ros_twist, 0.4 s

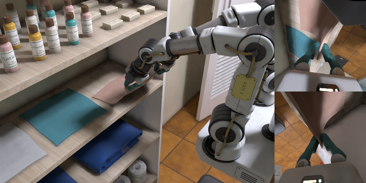R 423 36 974, 50 -21 -84, 86 0 51, 2. L 427 219 993, 48 0 -88, -88 1 -48, 2. Camera -123 859 1566, 51 -64 -58, -78 -62 0

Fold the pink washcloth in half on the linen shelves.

right_twist: {linear: {x: 0.007, y: -0.002, z: 0.052}, angular: {x: 0.00, y: 0.03, z: 0.00}}
right_gripper: {position: 0.000}
left_twist: {linear: {x: 0.002, y: 0.000, z: 0.012}, angular: {x: 0.00, y: 0.00, z: 0.00}}
left_gripper: {position: 0.000}
